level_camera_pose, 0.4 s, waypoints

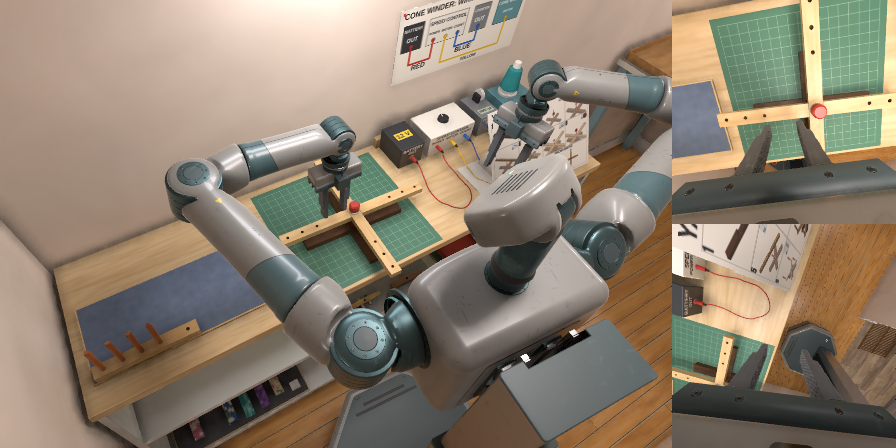R 450 852 833, -11 99 -9, 64 0 -77, 60. L 18 956 774, 0 100 -1, 87 0 49, 46. Base. Camera 1101, 2 80 60, 100 -3 0
R612713458489599491564500423060 L505739444500600499587500549046 B500500500

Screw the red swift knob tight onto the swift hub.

R613713458 L519746456500600500587500549046
